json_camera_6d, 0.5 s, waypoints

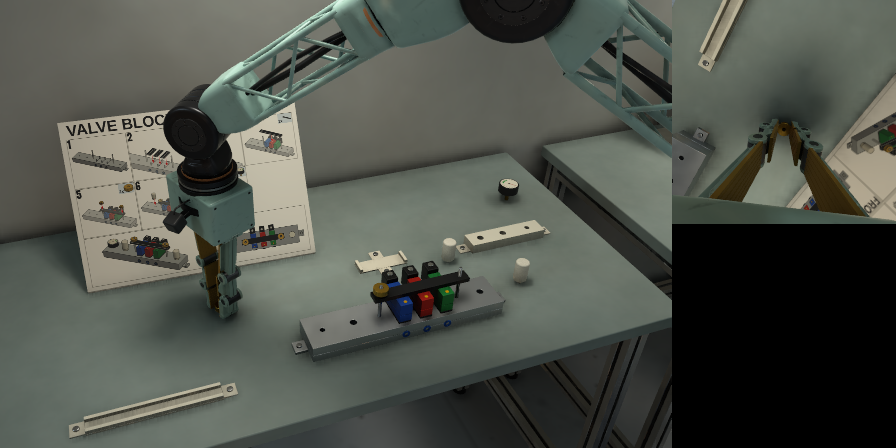R -196 128 1188, -1 81 58, -69 -43 58, 23. Camera 823, 1 -81 -58
{"arm": {"position": [-0.196, 0.128, 1.188], "rotation": [-0.722, 0.397, -0.567, -0.692, -0.429, 0.580], "gripper": 0.023}}

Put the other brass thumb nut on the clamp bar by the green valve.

{"arm": {"position": [-0.191, 0.107, 1.173], "rotation": [-0.709, 0.397, -0.583, -0.704, -0.433, 0.562], "gripper": 0.000}}
